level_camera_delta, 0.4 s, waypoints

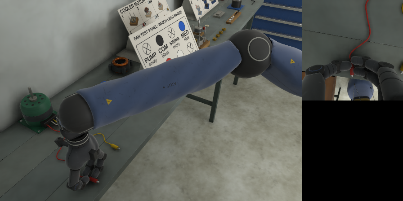R -204 712 482, 0 100 0, 43 0 90, 0, tips 0 -14 158, 15 5 159, -15 13 160. Base. Camera 725, -1 63 77, 100 1 0

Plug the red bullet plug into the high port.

R500493500500500500499t500503499i500499500m500497499 B500500500
